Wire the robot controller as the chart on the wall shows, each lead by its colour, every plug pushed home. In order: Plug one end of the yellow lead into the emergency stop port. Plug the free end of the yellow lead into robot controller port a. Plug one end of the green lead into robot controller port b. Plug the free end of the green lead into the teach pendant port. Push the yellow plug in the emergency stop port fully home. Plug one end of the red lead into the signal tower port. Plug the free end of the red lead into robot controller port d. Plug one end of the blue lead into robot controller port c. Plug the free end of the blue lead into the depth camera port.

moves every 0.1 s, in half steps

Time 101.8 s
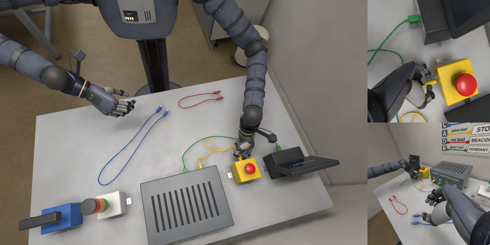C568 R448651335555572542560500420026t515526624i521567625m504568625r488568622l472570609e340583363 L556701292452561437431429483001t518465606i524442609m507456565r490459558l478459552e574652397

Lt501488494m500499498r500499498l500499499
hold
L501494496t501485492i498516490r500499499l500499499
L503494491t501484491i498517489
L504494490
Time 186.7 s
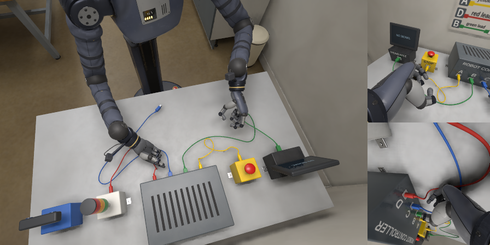C568 R475697285587500450499600499016t515525624i515568626m506545573r490541565l479539559e397684380 L542677322452572450428500569014t517473606i517432608m506456574r490460566l479460559e569662439

R481484526478480506500t500501500
R486486523475476506500m500499501r500499501
R488486524473474508500e445480500 L500502500500500500500
R488486527472474506500m500500501
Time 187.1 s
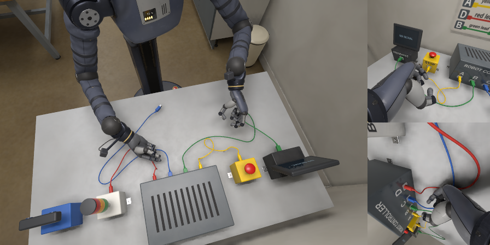C568 R472693291594497465496598481015t515526624i515568625m506544574r490540566l479539560e387680381 L542676322453572448426500567014t517473606i517432608m506456574r490460566l479460559e569663439

R489486529472474506500
R489488531473474508500
R489490529473476508500
R491490530473476505500
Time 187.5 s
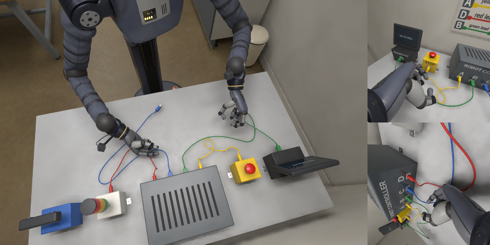C568 R469691298599497484496592461015t515526624i515568625m506544574r490540566l479539560e377676382 L542676322453572448426500567014t517473606i517432608m506456574r490460566l479460559e569663439

R491490530473474505500
R491492530473474508500
R492492531473476508500
R492492534472476506500
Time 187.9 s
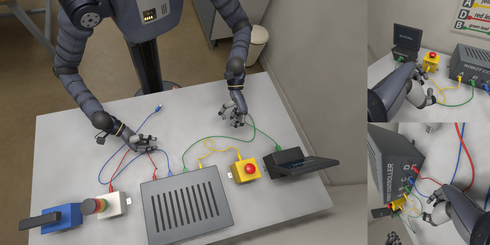C568 R468689306600501503501582443015t515526624i515568625m506544574r490540566l479539560e369671382 L542676322453572448426500567014t517473606i517432608m506456574r490460566l479460559e569663439

R492494534472474506500
R495494534473474508500
R498496534475474506500
R498496534473476505500
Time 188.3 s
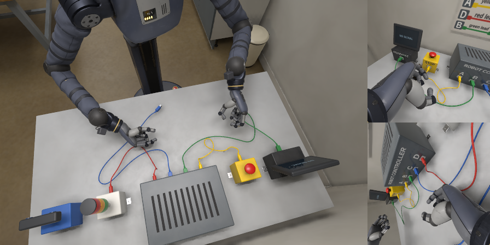C568 R466688314597508521509569429015t515526624i515568625m506544574r490540566l479539560e363666382 L542676322453572448426500567014t517473606i517432608m506456574r490460566l479460559e569663439

R497498535472476506500
R495496534473474508500
R495498534473474508500
R497500533473476508500
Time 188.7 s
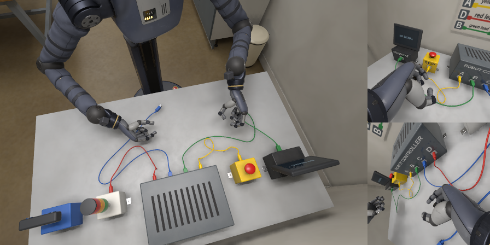C568 R465688322592519536520554419015t515526624i515568625m506544574r490540566l479539560e359662382 L542676322453572448426500567014t517473606i517432608m506456574r490460566l479460559e569663439

R495500534473476508500
R498500534475474506500
R498502534473474505500
R498504534472474506500
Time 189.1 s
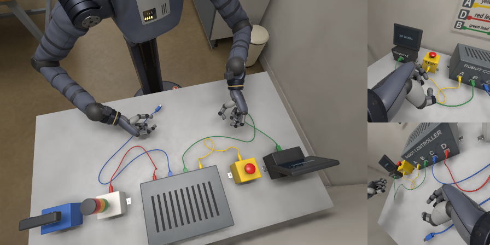C568 R464689329583531547534539414015t515526624i515568625m506544574r490540566l479539560e356659381 L542676322453572448426500567014t517473606i517432608m506456574r490460566l479460559e569663439

R498504531473476508500
R499504530473476508500
R498506531473476508500
R499508533473474508500
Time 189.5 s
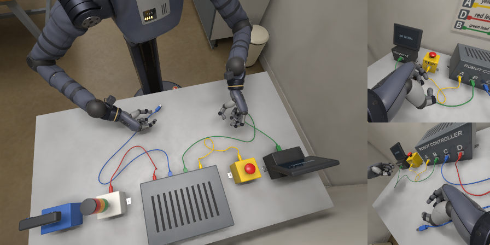C568 R463690336571546553547524415015t515526624i515568625m506544574r490540566l479539560e354656381 L542676322453572448426500567014t517473606i517432608m506456574r490460566l479460559e569663439

R501510531475474506500
R501510528473474505500
R501510525472476506500
R499512524473476508500
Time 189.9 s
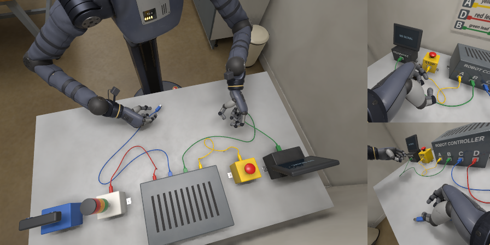C568 R463693343559560554562510422015t515526624i515568625m506544574r490540566l479539560e353655379 L542676322453572448426500567014t517473606i517432608m506456574r490460566l479460559e569663439

R499514524475476506500
R498520526478480506500
R496524527485486505500
R496516518492492503500
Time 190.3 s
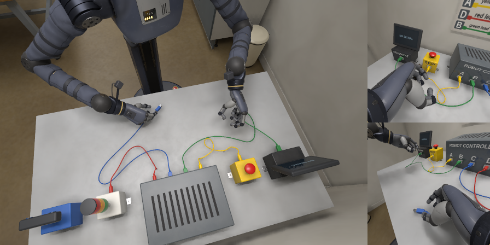C568 R462698348548571552573501431015t515526624i515568625m506544574r490540566l479539560e352653378 L542676322453572448426500567014t517473606i517432608m506456574r490460566l479460559e569663439

R499506507
hold
hold
R513512504500490500500
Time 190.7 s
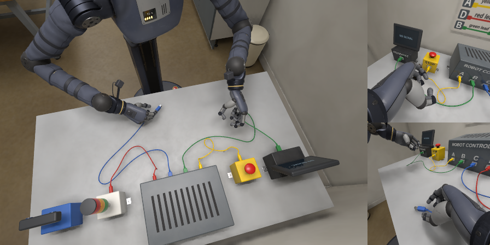C568 R462699349546572552574501433015t515526624i515568625m506544574r490540566l479539560e352653378 L542676322453572448426500567014t517473606i517432608m506456574r490460566l479460559e569663439

R524526509500482500500
R524528509500486500500
R514524508500494500500
R507522510
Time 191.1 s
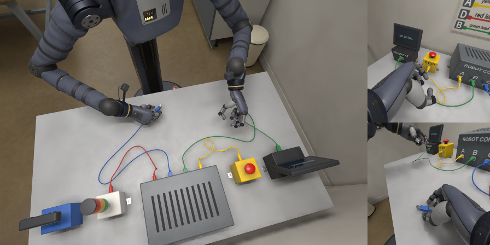C568 R466705351542572556580501440015t515526624i515568625m506544574r490540566l479539560e356658375 L542677322453572448426500567014t517473606i517432608m506456574r490460566l479460559e569663439

R503518508
R503510506
R501504501
R500504500500498500500
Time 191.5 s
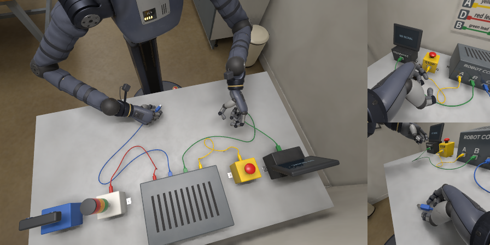C568 R467706352542572555580500439014t516526624i515567625m506544574r490540566l479539560e357659376 L542676322454572448426500567014t517473606i517432608m506456574r490460566l479460559e569663439

hold
R499502501500500500500
Rt498500500i499500500
hold
Rt498504500i499496500
Rt499504500i500495500
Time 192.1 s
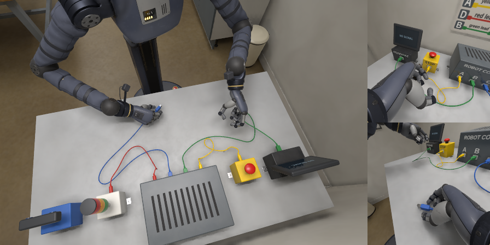C568 R466706352542572556580500440014t516527624i515567625m506544574r490540566l479539560e357659376 L542676322453572448426500567014t517473606i517432608m506456574r490460566l479460559e569663439

Rt499505500
Rt500505500i501494500
Ri500495500
Rt499505500i500494500
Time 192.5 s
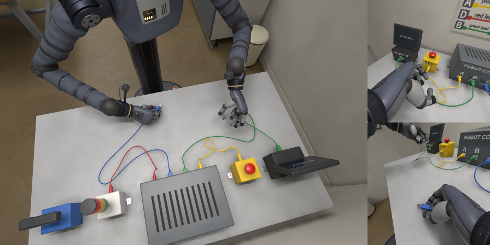C568 R466706352542572556580500440005t516532625i516561626m506544574r490540566l479539560e357659376 L542676322453572448426500567014t517473606i517432608m506456574r490460566l479460559e569663439

Rt499505500i501494500
Rt499505500i501493500
R499502501t499504498i501495498
R500488503t499508497i501491496m500500498r500500498l500501498
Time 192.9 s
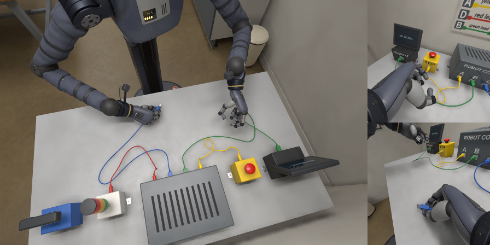C568 R466706352542572556580500440002t516534625i516558627m506544574r490540566l479539560e357659376 L542676322453572448426500567014t517473606i517432608m506456574r490460566l479460559e569663439

R501470501t500513495i502487494m500500497r500500497l501500497
R500448500t501510497i501491497l501501497
R500434500t501506498i501495498m500500497r500500497l501501497
R500426500m500500497r500500497l500500498
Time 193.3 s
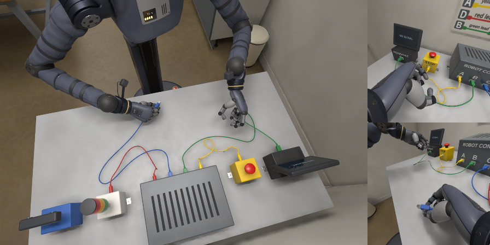C568 R467696352542572555580500440002t515534624i516558626m506544571r490540563l479540556e355656374 L542676322453572448426500567014t517473606i517432608m506456574r490460566l479460559e569663439

R501428501m500500497l500500498
R501454501m500500497r500501498l500500498
Rt501507498i501493498m500500497r500501498 L500500500
R500498500t501506499i501494499m500500497l500501498
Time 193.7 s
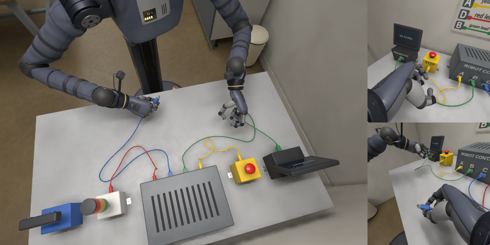C568 R467687352542572555580500440002t516534624i516558625m506544568r491541560l479540554e353652371 L542676322453572448426500567014t517473606i517432608m506456574r490460566l479460559e569663439

Rr499501499l500501499
Rr499501499 B500500499
B500500489
B500500471
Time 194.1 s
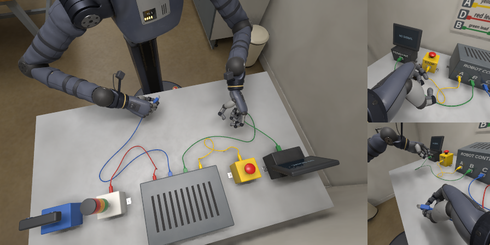C568 R466686352542572555579500439002t516534625i516558626m506544566r490542559l479541553e353652372 L541676321453572449426500568014t517473606i517432608m506456574r490460566l479460559e569663438

R497500500 L497500497 B500500456
B500500451
B500500459
B500500476
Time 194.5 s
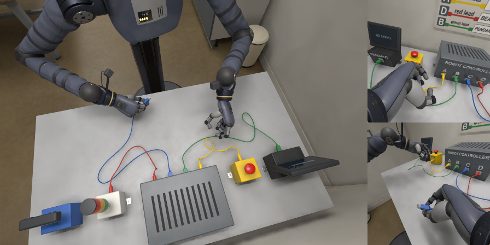C568 R454687351549572549571500429002t516534625i516558626m506544566r490542559l479541553e345652386 L525676311447572455436500577014t517473606i517432608m506456574r490460566l479460559e568663423

hold
L506500503
R503500500
hold
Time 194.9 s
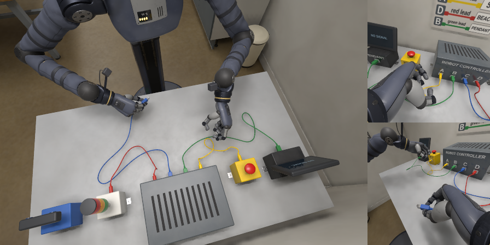C568 R454686351550572549570500428002t516534625i516558626m506544566r490542559l479541553e344652387 L524676310446572456437500577014t517473606i517432608m506456574r490460566l479460559e568663422

hold
hold
hold
R483490481507506498500t502506498 L493512519500512500500
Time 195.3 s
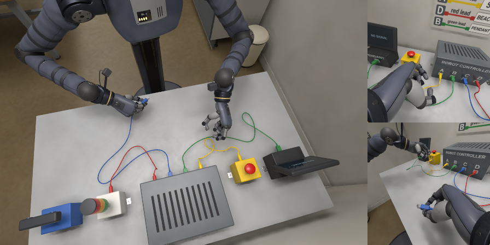C568 R454687351550572549570500428002t516534625i516558626m506544566r490542559l479541553e344652387 L524676310446572456437500577014t517473606i517432608m506456574r490460566l479460559e568663422

R464480460514514497500 L484524534500524500500
R458482454521518495500 L480528539500530500500
R459490461525522494500 L481526537500530500500
R461494463527524492500 L483526536500532500500
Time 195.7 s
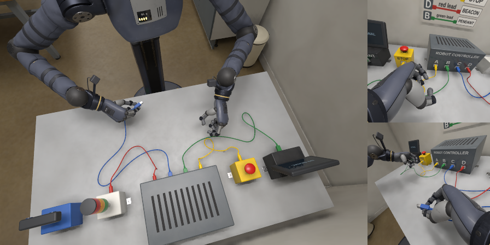C568 R446683343558563551560509421002t517534624i516558626m506544566r490542559l479541553e341647388 L520682318439572467453500588014t517473606i517432608m506456574r490460566l479460559e572660428

R461494463527524492500 L485530536501532501500
R459494461528524494500 L487534534501530501500
R457496459528524494500 L487536534500526500500
R454498456528524494500 L491524521
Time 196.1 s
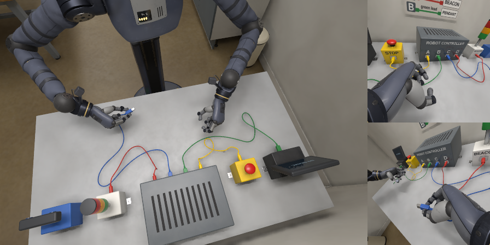C568 R437681334571549551546523414002t517534624i516558626m506544566r490542559l479541553e340646391 L516689326433572482473500596014t517473606i517432608m506456574r490460566l479460559e577655431

R452500455527524492500 L497510509500504500500
R452502455527524492500
R452504452528524494500
R451504453528524494500
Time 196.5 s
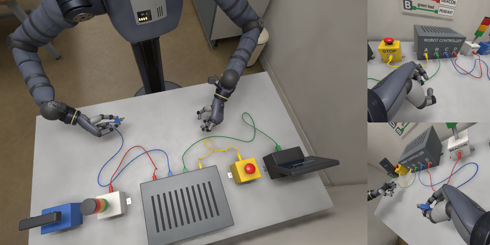C568 R428681324582535546532539414002t517534624i516558626m506544566r490542559l479541553e340646392 L516690327433572483475500597014t517473606i517432608m506456574r490460566l479460559e577655432

R449504452527524492500
R448506453527524492500
R448506453528524494500
R449508452527522495500
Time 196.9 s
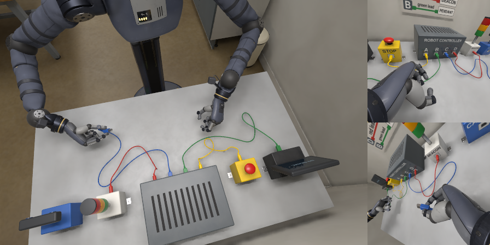C568 R417682313591521536519555419002t517534624i516558626m506544566r490542559l479541553e340646390 L516690327433572483475500597014t517473606i517432608m506456574r490460566l479460559e577655432

R449508449525522494500
R451510450527524492500e497490477
R451510453528524494500
R452512455528524494500
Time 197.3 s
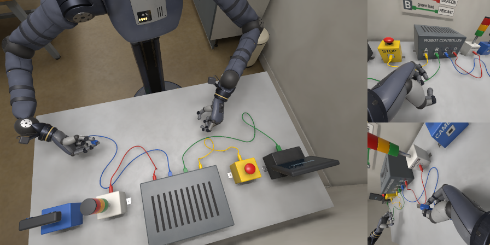C568 R406683302597510523509570429002t517534624i516558626m506544566r490542559l479541553e339644386 L516690327433572483475500597014t517473606i517432608m506456574r490460566l479460559e577655432

R454512453527524495500
R455514454527524495500
R455512454527524492500
R458514454527526492500
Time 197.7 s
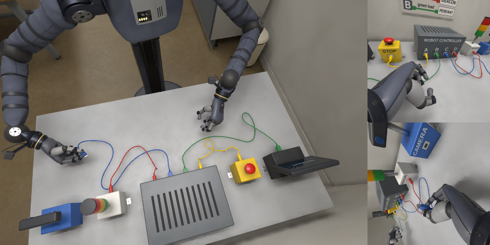C568 R396686292600502507502583444002t517534624i516558626m506544566r490542559l479541553e340643380 L516690327433572483475500597014t517473606i517432608m506456574r490460566l479460559e577655432

R462514453528526494500
R463516454527524495500
R463516454527524495500t499505499
R468516456528524494500
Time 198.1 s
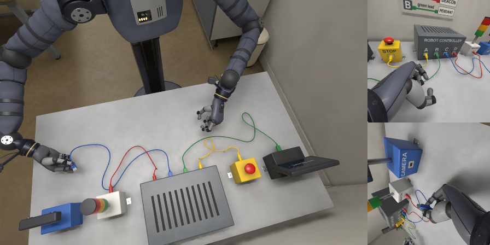C568 R388689281599498489497592462002t517534624i516558626m506544566r490542559l479541553e342643374 L516690327433572483475500597014t517473606i517432608m506456574r490460566l479460559e577655432

R471516455528524494500
R472516457528524494500
R476516458527524492500
R482516461525524494500
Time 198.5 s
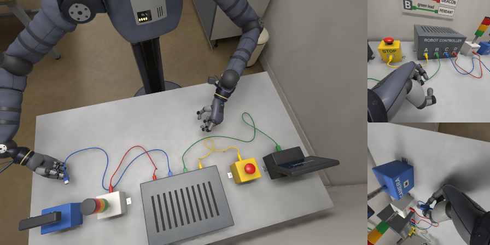C568 R382692271596497471498598482002t516534625i516558626m506544566r490542559l479541553e345643366 L516690327433572483475500597014t517473606i517432608m506456574r490460566l479460559e577655432

R488518464527524495500
R491516466528526494500
R495516468525524494500
R498518468517514497500
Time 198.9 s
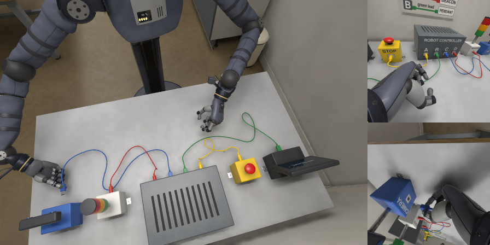C568 R380696263589500454501600502002t516534625i516558626m506544566r490542559l478541553e349644360 L516690327433572483475500597014t517473606i517432608m506456574r490460566l479460559e577655432

R501516470
R502510480
Rt501506498
hold
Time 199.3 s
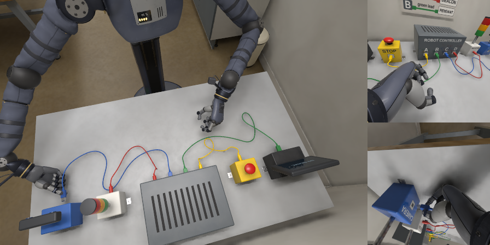C568 R380699258588501452502600505002t516534625i516558626m506544566r490542559l478541553e353646355 L516690327433572483475500597014t517473606i517432608m506456574r490460566l479460559e577655432

R499498501500502500500
hold
hold
R503500494499500504500
